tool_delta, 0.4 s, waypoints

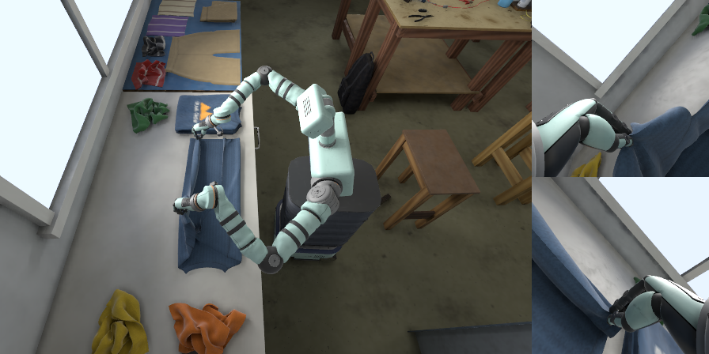R -285 1083 908, -24 97 -2, -97 -24 -6, 0, tips 12 29 105, 18 41 105, 3 41 106. L -261 952 432, -24 97 0, 97 24 0, 0, tips 13 -31 105, 18 -41 105, 4 -39 106. Base. Camera 1932, 5 85 53, 100 -6 0

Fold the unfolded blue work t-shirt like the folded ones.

R500499500498500500500t505539478i497476486m501486491 L501520499503499498500t506461477i497524486m501513491 B500500500
